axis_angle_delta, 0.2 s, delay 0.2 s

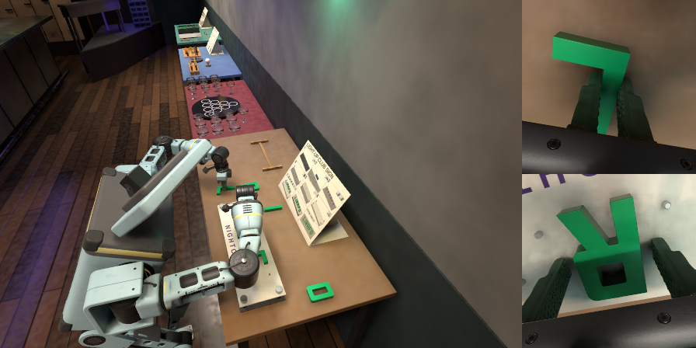R 479 61 61, 0 0 -100, 0 100 0, 79. L 434 419 14, 0 0 -100, 26 97 0, 16. Base. Camera 336 -753 1018, 20 76 -62, 96 -27 -2

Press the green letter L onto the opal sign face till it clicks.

right position: 0.0 -0.1 1.3; gripper: 8.0
left position: 0.0 0.0 1.0; gripper: 0.0
base: 0.0 0.0 0.0
